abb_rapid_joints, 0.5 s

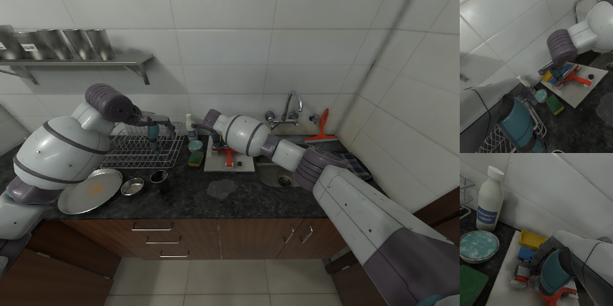R joints 85 11 -73 69 29 -80 71, 888 64 76, 0 -1 -100, 97 -24 0, 20, tips 22 38 153, 33 80 155, 9 77 154. L joints 58 49 -24 116 52 -88 23, 689 275 244, 0 0 -100, -97 26 0, 87, tips 22 -5 153, 30 -111 155, 6 -112 154. Torso joints 508. Base. Head 0 42. Camera 180 1 645, 74 0 -67, 0 -100 0
T_ROB_R: MoveAbsJ [85.3,10.9,-73.1,69.5,29.2,-79.6,71.0], vmax, fine, tool0;
T_ROB_R: g_MoveTo 19.6;
T_ROB_R: Set_thumb [22.1,38.2,153.0];
T_ROB_R: Set_index [33.2,79.6,154.7];
T_ROB_R: Set_middle [9.1,76.8,154.2];
T_ROB_L: MoveAbsJ [58.3,48.7,-24.5,116.3,52.3,-88.1,23.3], vmax, fine, tool0;
T_ROB_L: g_MoveTo 86.8;
T_ROB_L: Set_thumb [21.5,-4.6,153.4];
T_ROB_L: Set_index [29.6,-111.4,154.9];
T_ROB_L: Set_middle [6.0,-112.0,154.4];
Set_torso [508.0];
Set_base [0.0,0.0,0.0];
Set_head [-0.1,42.1];

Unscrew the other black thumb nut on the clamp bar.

T_ROB_R: MoveAbsJ [87.1,17.7,-74.6,69.2,54.6,-55.4,22.5], vmax, fine, tool0;
T_ROB_R: g_MoveTo 3.1;
T_ROB_R: Set_thumb [22.3,50.1,149.6];
T_ROB_R: Set_index [32.7,73.4,152.4];
T_ROB_R: Set_middle [8.2,70.4,152.2];
T_ROB_L: g_MoveTo 87.0;
T_ROB_L: Set_thumb [22.2,-3.7,153.4];
T_ROB_L: Set_index [29.5,-111.2,154.9];
T_ROB_L: Set_middle [6.0,-111.3,154.4];
